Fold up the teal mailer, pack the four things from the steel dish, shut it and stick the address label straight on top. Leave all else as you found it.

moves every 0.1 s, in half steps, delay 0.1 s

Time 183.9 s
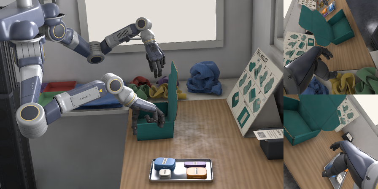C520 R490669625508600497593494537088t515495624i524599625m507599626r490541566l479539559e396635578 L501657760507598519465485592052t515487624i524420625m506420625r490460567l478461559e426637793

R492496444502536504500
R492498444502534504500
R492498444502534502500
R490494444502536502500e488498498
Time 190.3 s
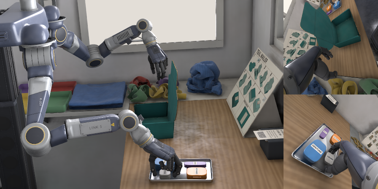C520 R503695586500600500600500492053t515513624i524581625m506581625r490540566l478539560e401648567 L503657751505598520457485589052t515487624i524420625m506420625r490460567l478461559e426637777

Rt500504500i500495500m500496500
Rt500504500i500495500m500496500
Ri500496500m500496500
Rt500504500i500496500m500496500
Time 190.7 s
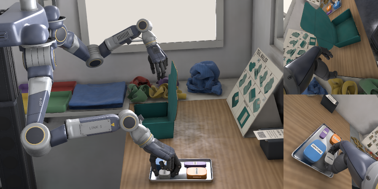C520 R503695586500600500600500492039t515520624i524573625m506574625r490540566l478539560e401648567 L503657751505598520457485589052t515487624i524420625m506420625r490460567l478461559e426637777

Rt500499500i500501500m500496500
Ri500501500m500499500
Rt501506499i500497500m500499500r500500499l500500499
Rt501513498i500494499m500497499r500500497l501500497
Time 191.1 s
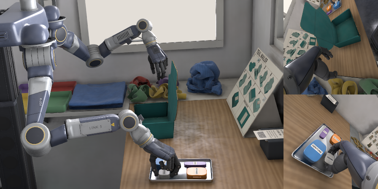C520 R503695586500600500600500492039t515519625i524573625m506572625r490540566l478539560e401648567 L503657751505598520457485589052t515487624i524420625m506420625r490460567l478461559e426637777

Rt501516497i499492499m500494499
Rm500494498r500500497l501501497
R498492502t501515497i499492498m499493498r500500497l501500497
R500478502l501500498
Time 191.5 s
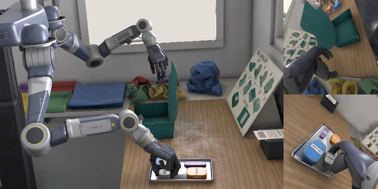C520 R503695586500600500600500492035t515522624i524572626m507572625r490540563l479540556e401648567 L503657751505598520457485589052t515487624i524420625m506420625r490460567l478461559e426637777

R500456502500498500500r500500497l500500498e512480481
R497432508500494500500e514468473
R496430522500486500500r500501497l500500498
R497454538500474500500
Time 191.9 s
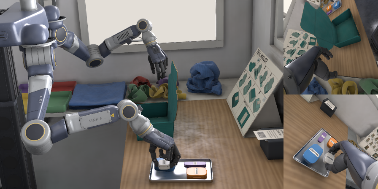C520 R503684588500600500600500495035t515522624i524571625m506572625r490540559l479540554e403644564 L503657751505598520457484589052t515487624i524420625m506420625r490460567l478461559e426637777

R498476548500466500500r500501498l500501498
R497484552502464500500
R495488554502464500500
R495490554500464500500m500493498r500501499l500501499e523482490
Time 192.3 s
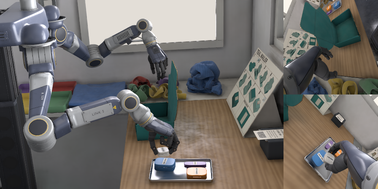C520 R503678598500600500598500520035t515522624i524571625m506572625r490541557l478541552e407640561 L503657751505598520457484589052t515487624i524420625m506420625r490460567l478461559e425637777

R493490554500464500500e527482490
R493488554500464500500e529486494
R495488554502464500500r499502499e530486497
R495488556502464500500
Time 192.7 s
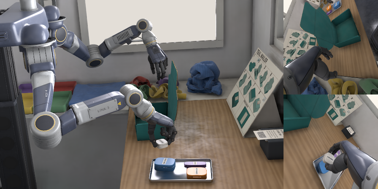C520 R502676610500600500588500547035t515522624i524571625m506572625r490542556l478541551e412636559 L503657751505598520457485589052t515487624i524420625m506420625r490460567l478461559e425637777

R493488558500464500500
R493490560500464500500
R493490562502464500500
R492488568502464500500
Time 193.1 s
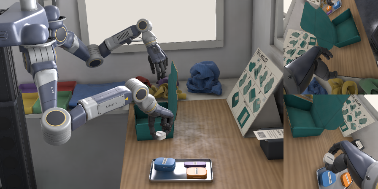C520 R501674623500600500572501569035t515522624i524571625m506572625r490543556l478541551e420634559 L503657751505598520457484589052t515487624i524420625m506420625r490460567l478461559e425637777

R490488573500464498500e553488515
R487492581500464498500e557486519
R484494589500466500500
R482496595500468500500
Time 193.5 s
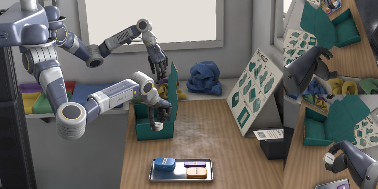C520 R499672641500600500550500587035t515522624i524571625m506572625r490543556l478541551e431631563 L503657751505598520457485589052t515487624i524420625m506420625r490460567l478461559e425637777

R479496599502470500500
R477496598502472500500e562494550
R475496600500474500500e562490554
R475494602500476500500e561490562
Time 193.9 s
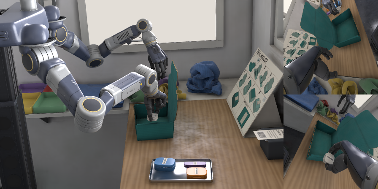C520 R495671663500600500529500596035t515522624i524571625m506572625r490543556l478541551e445630572 L503657751505598520457484589052t515487624i524420625m506420625r490460567l478461559e425637777

R475494602502476498500e556492567
R475496600502474498500e554492573
R477496600502474500500e549490579
R477496600502474500500
